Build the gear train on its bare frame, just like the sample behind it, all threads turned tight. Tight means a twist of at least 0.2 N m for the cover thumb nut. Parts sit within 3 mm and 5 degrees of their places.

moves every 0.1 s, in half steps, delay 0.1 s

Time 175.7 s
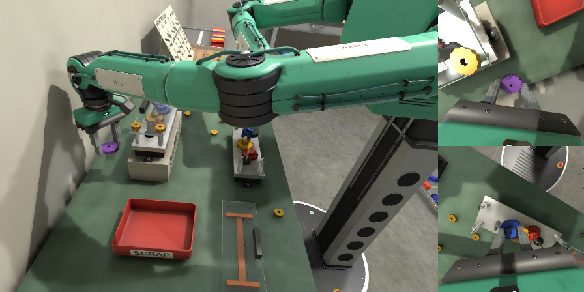C538 R538616421500600500559500419029e528550512 L435615383502600498443500418047e516542341

hold
hold
hold
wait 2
R502500500
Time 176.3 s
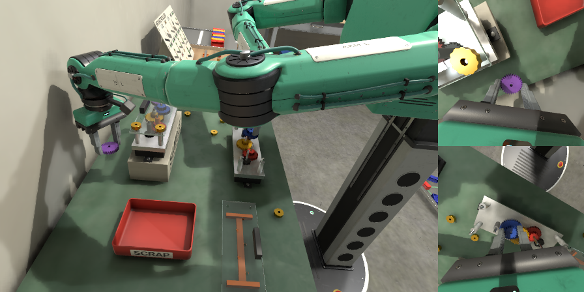C538 R538617421500600500559500420029e528549511 L435615383502600498443500418047e516542341

R502502500
R502504500
R500506500
R500508502
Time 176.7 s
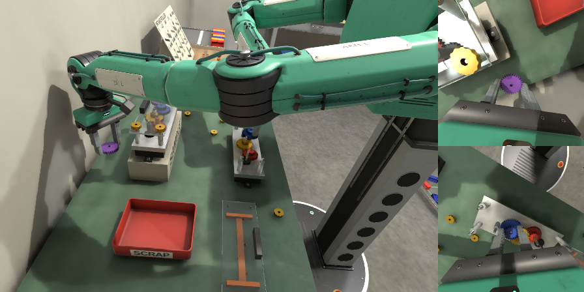C538 R538617421500600500559500419029e528550511 L435615383502600498443500418047e516542341

R502506502
R502504500
R502504500
hold
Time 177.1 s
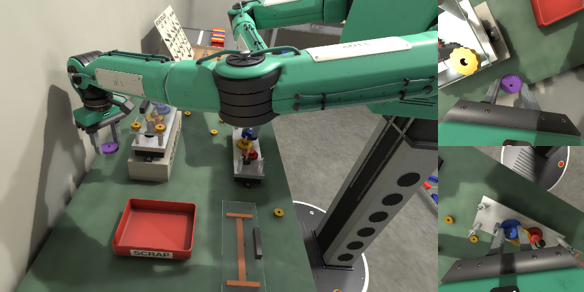C538 R538619421500600500559500419029e528550512 L435615383502600498443500418047e516542341

R504502502
hold
hold
hold
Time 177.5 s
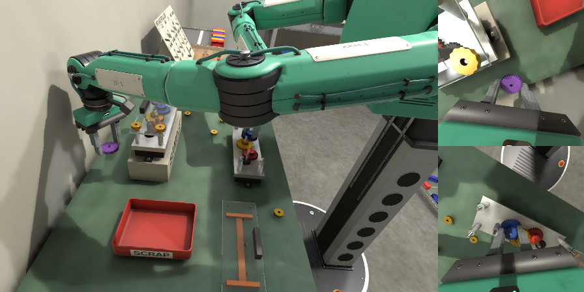C538 R538620421499600500559500420029e529551512 L435615383502600498443500418047e516542341

hold
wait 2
R502500502500500500514
R502500502500500500508
hold
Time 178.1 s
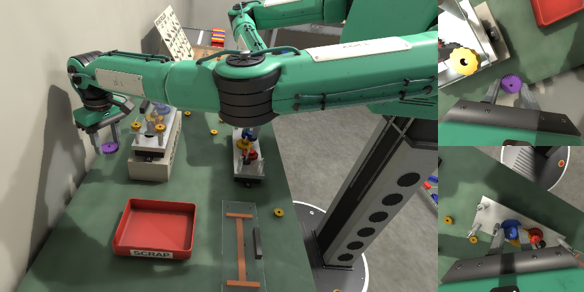C538 R538620421499600500559500420038e529551512 L435615383502600498443500418047e516542341

hold
R502498498
hold
hold
hold
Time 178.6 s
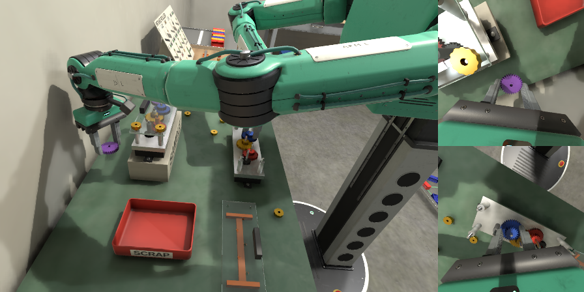C538 R538620421500600500559500420037e529551512 L435615383502600498443500418047e516542341

R502484500
R502466500
R500454506
R499452518502498500503
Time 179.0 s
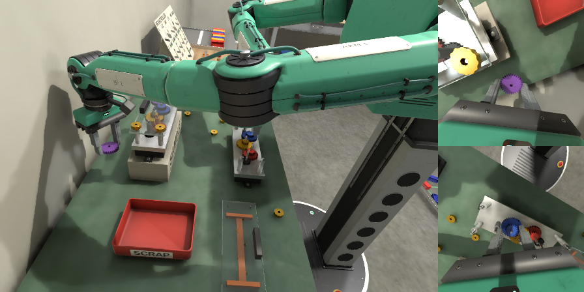C538 R538615421499600500559500420037e528549512 L435615383502600498443500418047e516542341

R493464544500490500500
R488482568500482498494
R484494584500478498500e540468583
R487498588500478500496e546468583
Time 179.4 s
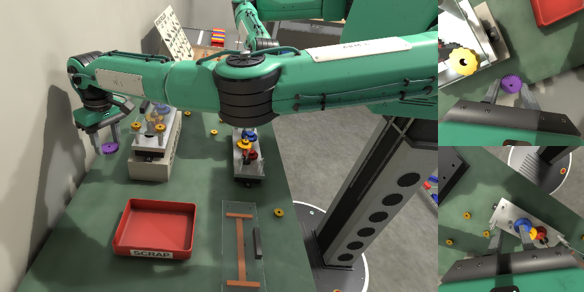C538 R535609432500600500566500425034e531543521 L435615383502600498443500418047e516542341

R489500588500478500500
R487502588500478500500
R485504588502480500500
R483508589502482500500
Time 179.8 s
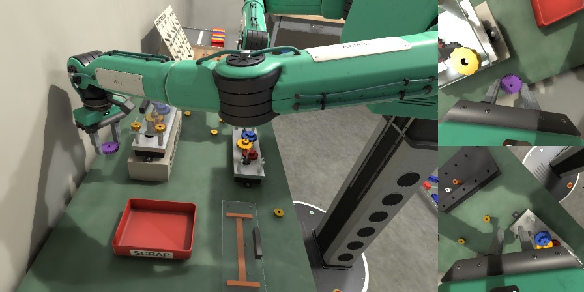C538 R532610451500600499578499437032e542538539 L435615383502600498443500418047e516542341

R483514589500482500500
R483518589500480500500e562480552
R483520587502480500500
R480520583502482502503
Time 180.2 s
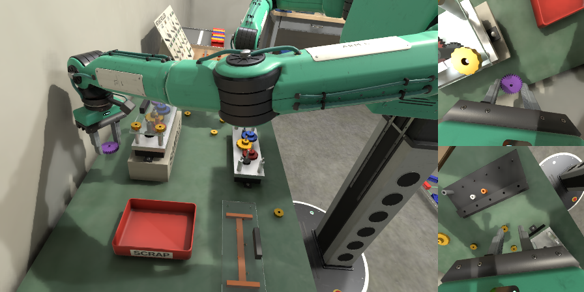C538 R528613470501600500586499449032e556534553 L435615383502600498443500418047e516542341

R480518581500482502500
R480514583500482500500
R478512585502480500496
R476516581502482500500
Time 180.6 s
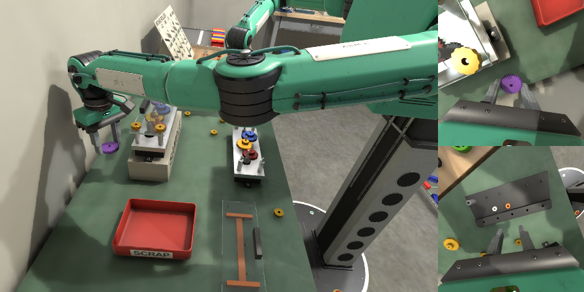C538 R523617488500600500592500461035e569531561 L435615383502600498443500418047e516542341

R482526561500486500500
R489534538500492502506
R499540520e494506496
R504540506
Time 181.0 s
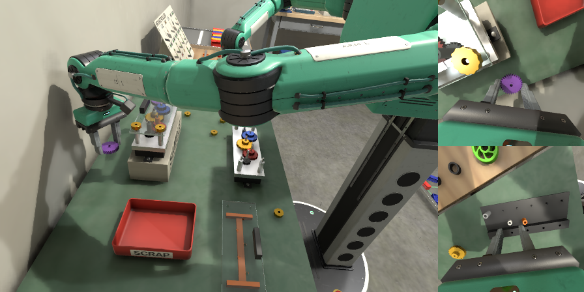C538 R519624500500600500595500469033e575531565 L435615383502600498443499418047e516542341

R504532498500500500500
R502522498
R502512498
hold
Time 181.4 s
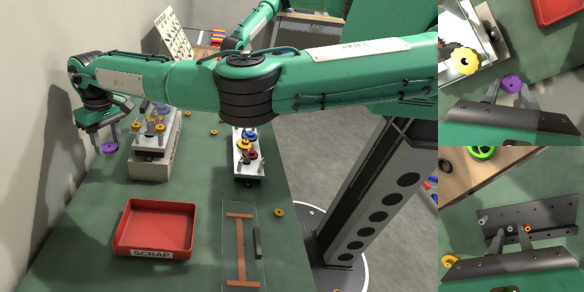C538 R520630500500600500595500469031e574533564 L435615383502600498443500418047e516542341

hold
hold
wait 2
L504482498
L504464498
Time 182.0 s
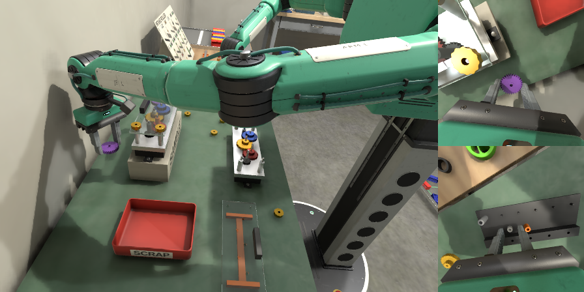C538 R520631500500600500595500469031e574533564 L435615383502600498443500418047e516542341

L504446500
L508436502
L510422500
L512414498
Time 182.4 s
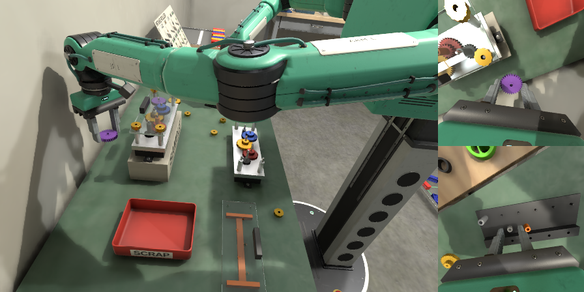C538 R520631500500600500595500469031e574533564 L436603384502600498443499418047e516538338

L522422501e499462478
L534440507502504500500e499470474
L553460518502510500500e505484466
L569476524500514500500e507496464
